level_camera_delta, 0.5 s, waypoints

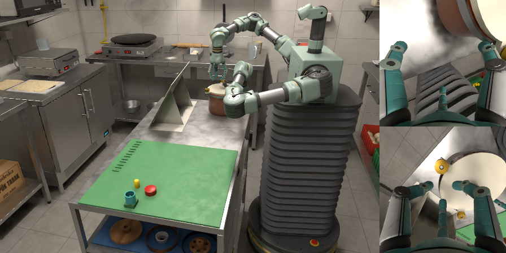R 146 593 1768, 0 100 0, 6 0 -100, 44, tips 0 -30 146, 26 15 147, -26 15 147. L 247 681 1540, 0 94 34, -3 -34 94, 142, tips 0 81 146, 71 -41 147, -71 -41 147. Base. Camera 779, -1 46 89, 100 3 0

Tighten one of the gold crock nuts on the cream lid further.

R500500501500500500501t500501500i500500500m500501499 L513500512500493500500t500510496i500500500m501500500 B500500500
